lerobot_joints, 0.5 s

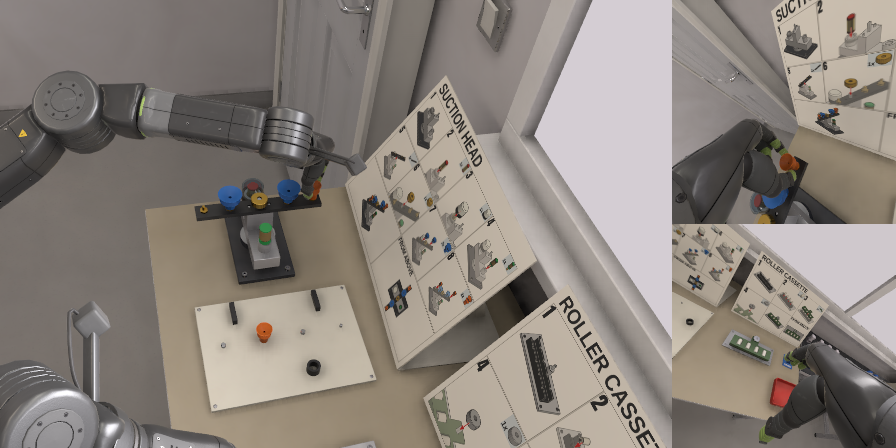R joints 122 29 -55 89 -107 115 -129, 525 -150 292, 0 0 -100, 100 0 0, 96, tips 15 -12 123, 21 106 124, 4 106 125, -13 107 122, -28 104 102. L joints 133 34 -124 55 80 -86 80, 676 431 134, 0 4 -100, -42 -91 -4, 11, tips 14 -29 124, 15 -66 126, 6 -45 63, -10 -42 56, -22 -42 51. Torso joints 152. Base. Camera 568 -392 954, 13 66 -74, 99 -7 11
{"right_j1.pos": 121.9, "right_j2.pos": 29.4, "right_j3.pos": -54.8, "right_j4.pos": 89.4, "right_j5.pos": -107.0, "right_j6.pos": 115.3, "right_j7.pos": -128.6, "right_grip.pos": 100, "right_thumb_x.pos": 15.0, "right_thumb_y.pos": -12.0, "right_thumb_z.pos": 123.1, "right_index_x.pos": 21.1, "right_index_y.pos": 105.7, "right_index_z.pos": 124.2, "right_middle_x.pos": 4.0, "right_middle_y.pos": 106.2, "right_middle_z.pos": 125.3, "right_ring_x.pos": -12.5, "right_ring_y.pos": 106.7, "right_ring_z.pos": 121.6, "right_little_x.pos": -28.2, "right_little_y.pos": 104.4, "right_little_z.pos": 102.2, "left_j1.pos": 133.0, "left_j2.pos": 33.8, "left_j3.pos": -123.6, "left_j4.pos": 54.9, "left_j5.pos": 80.3, "left_j6.pos": -86.1, "left_j7.pos": 79.6, "left_grip.pos": 11, "left_thumb_x.pos": 14.0, "left_thumb_y.pos": -29.2, "left_thumb_z.pos": 124.4, "left_index_x.pos": 15.1, "left_index_y.pos": -65.7, "left_index_z.pos": 125.6, "left_middle_x.pos": 6.4, "left_middle_y.pos": -44.7, "left_middle_z.pos": 63.1, "left_ring_x.pos": -10.4, "left_ring_y.pos": -42.1, "left_ring_z.pos": 55.9, "left_little_x.pos": -21.9, "left_little_y.pos": -41.9, "left_little_z.pos": 50.6, "t1.pos": 151.5, "forward.pos": 0.0, "left.pos": 0.0, "turn_left.pos": 0.0}

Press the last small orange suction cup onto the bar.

{"right_j1.pos": 121.6, "right_j2.pos": 29.5, "right_j3.pos": -54.8, "right_j4.pos": 89.5, "right_j5.pos": -107.1, "right_j6.pos": 115.2, "right_j7.pos": -128.6, "right_grip.pos": 100, "right_thumb_x.pos": 14.9, "right_thumb_y.pos": -11.9, "right_thumb_z.pos": 123.1, "right_index_x.pos": 21.1, "right_index_y.pos": 105.6, "right_index_z.pos": 124.3, "right_middle_x.pos": 3.9, "right_middle_y.pos": 106.2, "right_middle_z.pos": 125.3, "right_ring_x.pos": -12.6, "right_ring_y.pos": 106.7, "right_ring_z.pos": 121.6, "right_little_x.pos": -28.2, "right_little_y.pos": 104.3, "right_little_z.pos": 102.2, "left_j1.pos": 136.5, "left_j2.pos": 31.7, "left_j3.pos": -122.8, "left_j4.pos": 61.8, "left_j5.pos": 82.3, "left_j6.pos": -91.7, "left_j7.pos": 86.4, "left_grip.pos": 27, "left_thumb_x.pos": 15.0, "left_thumb_y.pos": -18.7, "left_thumb_z.pos": 124.4, "left_index_x.pos": 15.2, "left_index_y.pos": -74.9, "left_index_z.pos": 125.6, "left_middle_x.pos": 6.4, "left_middle_y.pos": -43.4, "left_middle_z.pos": 72.9, "left_ring_x.pos": -10.3, "left_ring_y.pos": -40.3, "left_ring_z.pos": 62.8, "left_little_x.pos": -20.9, "left_little_y.pos": -39.7, "left_little_z.pos": 58.1, "t1.pos": 152.6, "forward.pos": 0.0, "left.pos": 0.0, "turn_left.pos": 0.0}
